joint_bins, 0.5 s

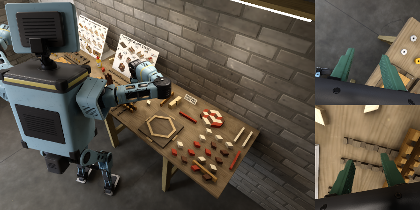R joints 113 71 -103 123 -93 82 -38, 385 -336 103, 0 0 -100, -100 0 0, 46. L joints 120 60 -100 53 -100 89 -106, 537 647 205, 4 26 -97, 99 -15 0, 46. Torso joints 471. Base. Camera -591 -711 1076, 66 15 -74, 23 -97 0

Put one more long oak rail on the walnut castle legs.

128 128 128 128 128 128 128 106 128 128 128 128 128 128 128 106 128 158 192 94
